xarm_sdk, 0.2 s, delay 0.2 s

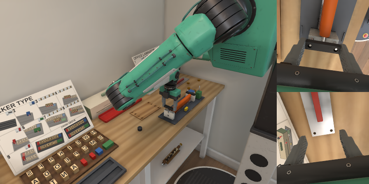R 552 -284 93, 0 0 -100, -100 0 0, 62. L 355 41 90, -1 0 -100, -100 1 1, 63. Base. Camera -131 801 694, 60 -63 -49, -74 -67 -5
right.set_servo_cartesian([552.1, -284.4, 92.6, -180.0, -0.1, -90.2])
right.set_gripper_position(481)
left.set_servo_cartesian([354.6, 40.7, 89.5, 179.6, 0.0, -90.4])
left.set_gripper_position(490)
base.move(0.0, 0.0, 0.0)

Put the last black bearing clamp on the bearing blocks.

right.set_servo_cartesian([552.3, -284.6, 92.5, -180.0, -0.1, -90.2])
left.set_servo_cartesian([355.8, 42.2, 68.9, 179.8, 0.1, -90.4])
left.set_gripper_position(405)
